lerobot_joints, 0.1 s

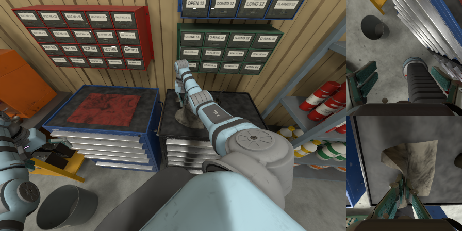R joints 58 30 45 13 -113 18, 457 -454 98, -13 -1 -99, -64 -76 9, 5. L joints 65 0 45 0 -110 0, 552 212 129, 0 0 -100, 0 -100 0, 120. Torso joints 491. Camera 80 -51 609, 50 -42 -76, -65 -76 0
{"right_j1.pos": 57.9, "right_j2.pos": 29.9, "right_j3.pos": 44.7, "right_j4.pos": 12.5, "right_j5.pos": -112.6, "right_j6.pos": 17.6, "right_grip.pos": 4, "left_j1.pos": 65.3, "left_j2.pos": 0.0, "left_j3.pos": 45.1, "left_j4.pos": 0.0, "left_j5.pos": -110.4, "left_j6.pos": 0.0, "left_grip.pos": 100, "t1.pos": 491.2}

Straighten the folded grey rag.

{"right_j1.pos": 58.0, "right_j2.pos": 29.9, "right_j3.pos": 44.6, "right_j4.pos": 12.5, "right_j5.pos": -112.6, "right_j6.pos": 17.6, "right_grip.pos": 4, "left_j1.pos": 65.3, "left_j2.pos": 0.0, "left_j3.pos": 45.1, "left_j4.pos": 0.0, "left_j5.pos": -110.4, "left_j6.pos": 0.0, "left_grip.pos": 100, "t1.pos": 491.2}
